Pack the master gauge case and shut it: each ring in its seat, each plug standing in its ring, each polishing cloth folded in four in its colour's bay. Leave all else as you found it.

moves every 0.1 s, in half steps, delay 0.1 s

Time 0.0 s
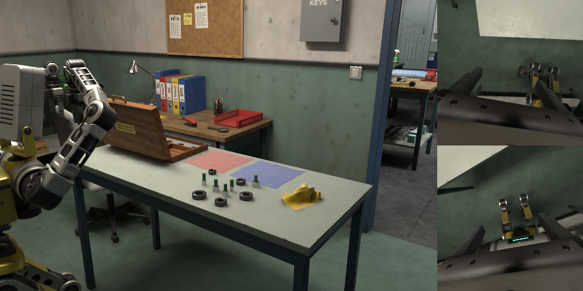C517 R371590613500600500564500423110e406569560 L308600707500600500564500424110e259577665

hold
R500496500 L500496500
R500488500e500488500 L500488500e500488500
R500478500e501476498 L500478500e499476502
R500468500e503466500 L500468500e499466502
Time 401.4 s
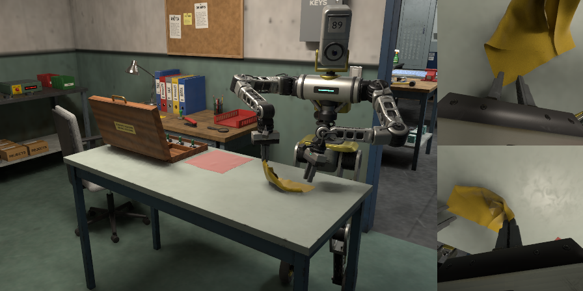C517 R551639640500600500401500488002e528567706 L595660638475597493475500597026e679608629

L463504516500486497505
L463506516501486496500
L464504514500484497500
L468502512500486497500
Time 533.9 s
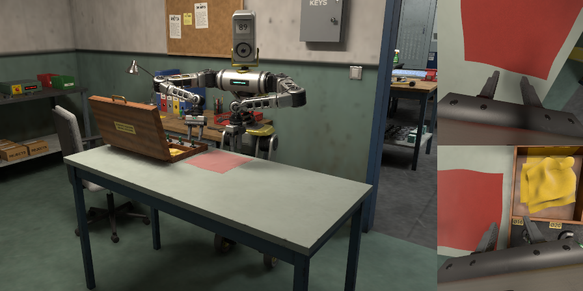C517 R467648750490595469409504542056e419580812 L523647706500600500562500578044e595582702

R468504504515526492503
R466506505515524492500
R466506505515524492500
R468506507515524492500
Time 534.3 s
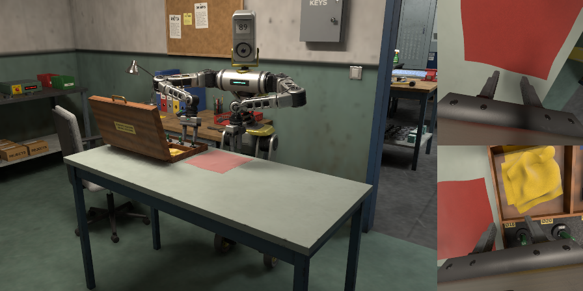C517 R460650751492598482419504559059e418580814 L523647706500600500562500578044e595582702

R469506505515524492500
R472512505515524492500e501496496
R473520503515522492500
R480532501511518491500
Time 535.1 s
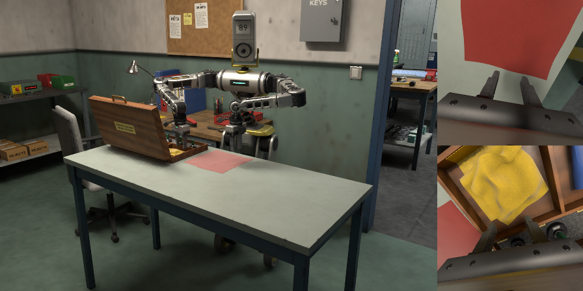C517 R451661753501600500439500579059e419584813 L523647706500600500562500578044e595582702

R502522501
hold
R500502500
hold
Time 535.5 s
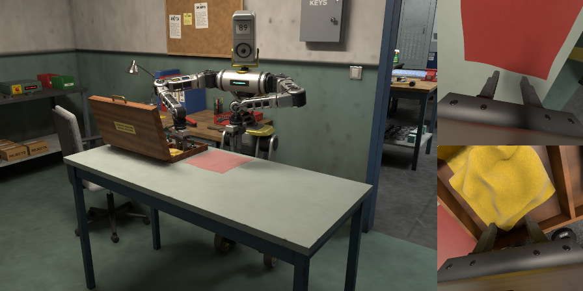C517 R451665753500600500439500579059e419586813 L523647706500600500562500578044e595582702

hold
R503498497500500500490
R507498495500500500490
R507496492500500500490
R507496492500500500490
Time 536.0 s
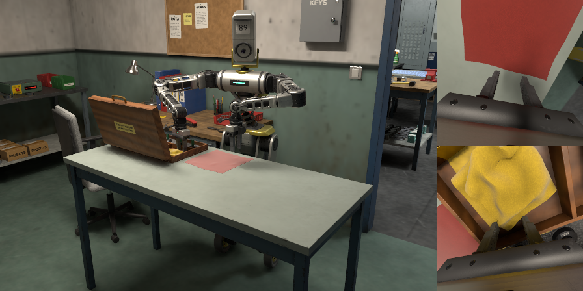C517 R452665752500600500439500579049e419586812 L523647706500600500562500578044e595582702

R507498492500500500492
R507498492500500500483
R505500491
R505500491500500500490
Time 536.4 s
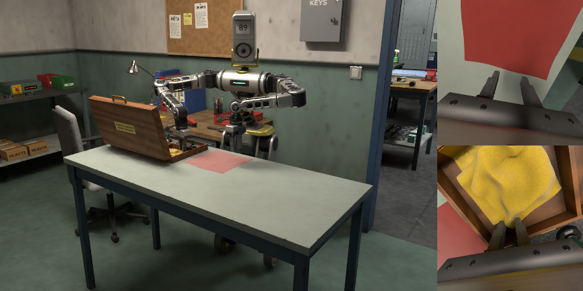C517 R453664750501600500439500579021e420586810 L523647706500600500562500578044e595582702

R507500492
R507498492500500500494
R507498492
R504500493500500500504
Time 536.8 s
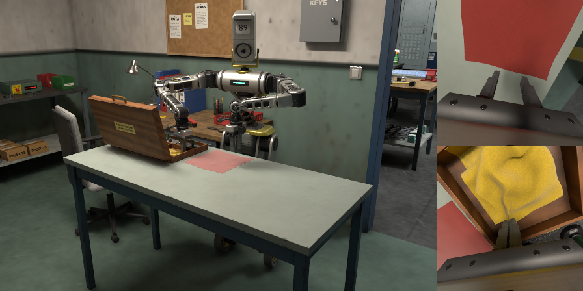C517 R454664748500600500439500579002e421586808 L523647706500600500562500578044e595582702

R501500496
hold
R500500500500500500495
hold
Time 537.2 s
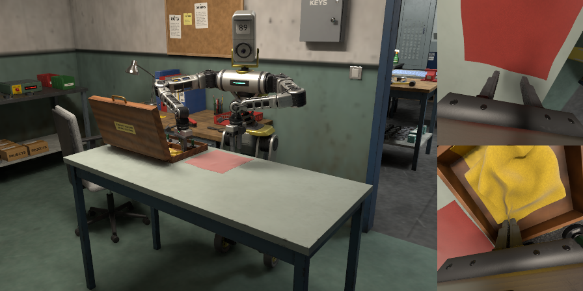C517 R455664748500600500439500579003e421586807 L523647706500600500562500578044e595582702

R500498500
hold
hold
hold
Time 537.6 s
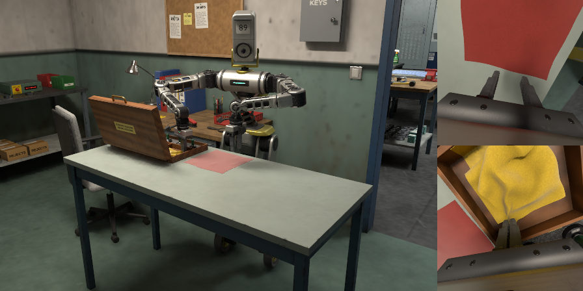C517 R455664748500600500439500579002e421586807 L523647706500600500562500578044e595582702

R496494499
R490484499500498500500
R486476498
R481472497500498500500
R480472496499496502500
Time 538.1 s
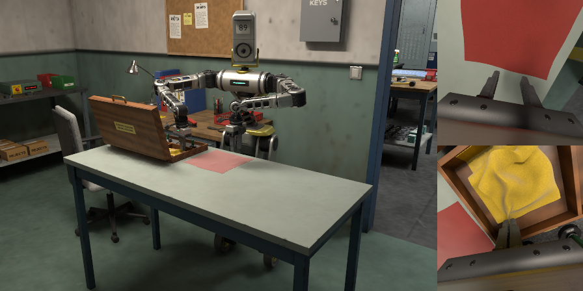C517 R452660747500600500438500579002e420584809 L523647706500600500562500578044e595582702

R478474495499496502500
R474476493499496502500
R471480494497494503500
R470484492497492503500
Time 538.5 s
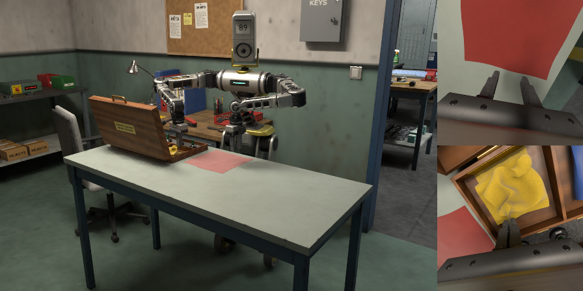C517 R447654746499600499436500577002e419582811 L523647706500600500562500578044e595582702

R469486489497492503500
R468488488496494505500
R465490488495492506500
R467496490495490506500
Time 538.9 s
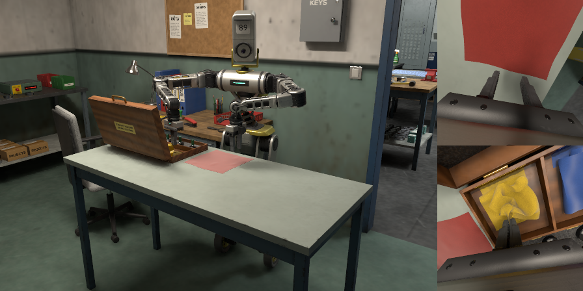C517 R440651744496600496431500573002e419581813 L523647706500600500562500578044e595582702

R471502491496492505500
R478504492496494505500e500494500
R484502494497494503500
R491500498499496502500
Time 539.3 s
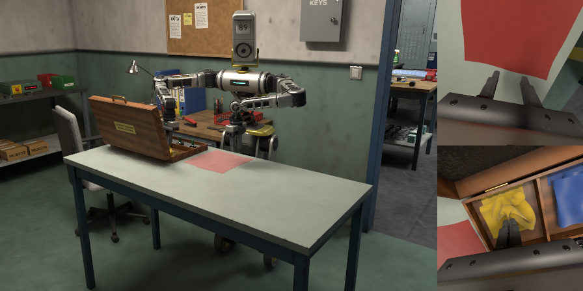C517 R435651742494600493428500569002e418580813 L523647706500600500562500578044e595582702

hold
hold
R493502499497500503500
R483502496492498506500
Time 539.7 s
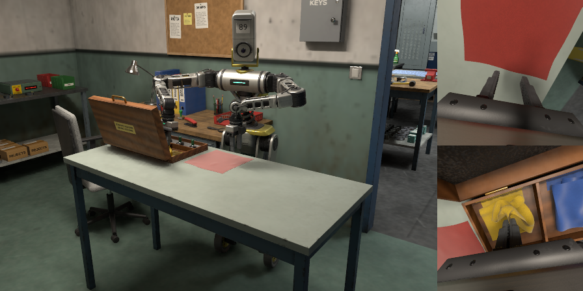C517 R433651742493599492426500568002e418580814 L523647706500600500562500578044e595582702

R476504495489496509500
R471508496488496511500
R470512495488494511500
R469512497488494511500
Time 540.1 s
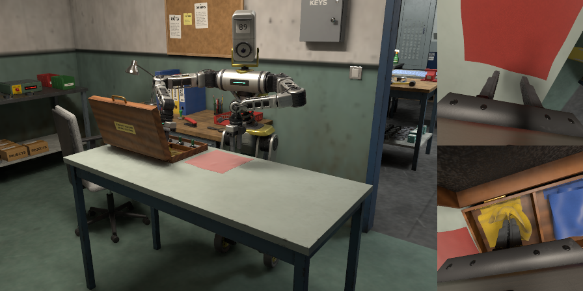C517 R428653741486598484425500566002e418581817 L523647706500600500562500578044e595582702

R471516496488496511500
R474518496489496509500
R481514497491496508500
R489510498493498505500
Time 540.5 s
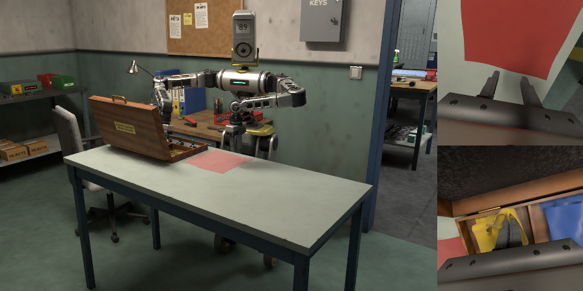C517 R422656740480595476422500563002e417582820 L523647706500600500562500578044e595582702

hold
R497500500
hold
hold
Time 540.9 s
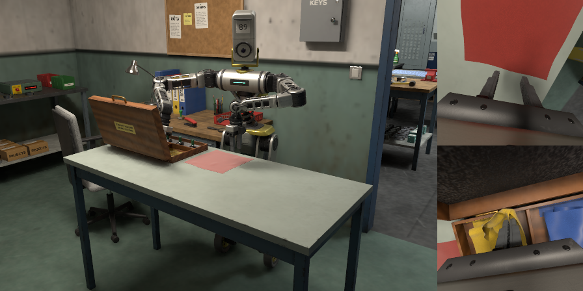C517 R421657740479594473422500563002e417583821 L523647706500600500562500578044e595582702

R500500500500500500523
hold
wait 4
R500498500
R503488503501498498500
